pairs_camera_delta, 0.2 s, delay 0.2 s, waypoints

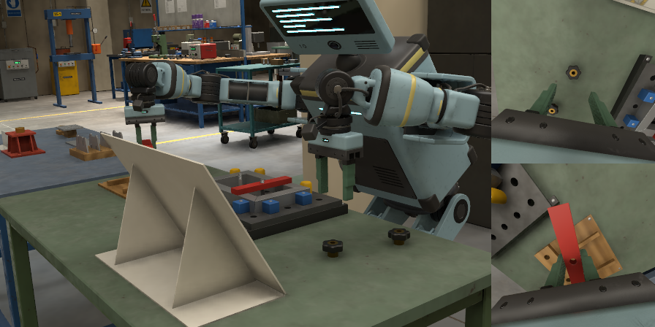R -285 -48 1733, 4 97 23, -98 9 -20, 28. L 181 54 1204, 4 97 22, -57 -16 81, 62. Base. Camera 465, -5 -97 -22

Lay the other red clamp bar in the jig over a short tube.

R: position x=+32 y=+2 z=-19 rotation rx=+0.3 ry=+7.9 rz=+1.3 grip=-28 | L: position x=+0 y=+0 z=+0 rotation rx=-0.1 ry=+0.1 rz=-0.5 | base forward=+0 left=+0 turn_left=+0.0
